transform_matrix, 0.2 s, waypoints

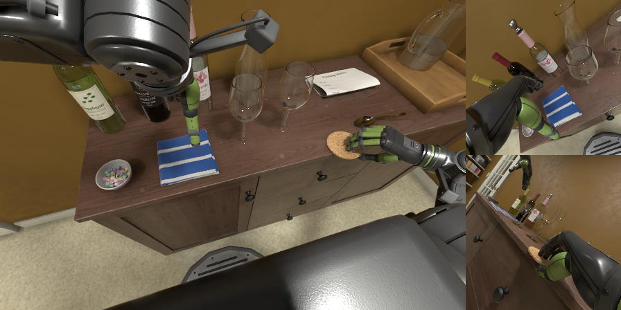R 304 -438 8, 50 50 -71, 49 51 71, 17, tips 15 30 124, 21 61 125, 4 63 126, -12 63 122, -28 65 109. L 360 -17 210, 0 0 -100, -100 0 0, 96, tips 15 12 123, 21 -106 124, 4 -106 125, -13 -107 122, -28 -104 102. Camera 88 -22 472, 53 -15 -83, -28 -96 0
right matrix: -0.714 0.493 0.497 0.304 0.700 0.507 0.503 -0.438 -0.003 0.707 -0.707 0.008; gripper: 0.017; thumb: 0.015 0.030 0.124; index: 0.021 0.061 0.125; middle: 0.004 0.063 0.126; ring: -0.012 0.063 0.122; little: -0.028 0.065 0.109
left matrix: 0.001 -1.000 -0.001 0.360 -1.000 -0.001 0.001 -0.017 -0.001 0.001 -1.000 0.210; gripper: 0.096; thumb: 0.015 0.012 0.123; index: 0.021 -0.106 0.124; middle: 0.004 -0.106 0.125; ring: -0.013 -0.107 0.122; little: -0.028 -0.104 0.102

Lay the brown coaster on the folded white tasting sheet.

right matrix: -0.714 0.494 0.496 0.304 0.700 0.507 0.503 -0.438 -0.003 0.707 -0.708 0.008; gripper: 0.000; thumb: 0.016 0.043 0.120; index: 0.021 0.055 0.123; middle: 0.004 0.059 0.124; ring: -0.012 0.057 0.122; little: -0.028 0.059 0.109
left matrix: 0.001 -1.000 -0.001 0.360 -1.000 -0.001 0.000 -0.017 0.000 0.001 -1.000 0.210
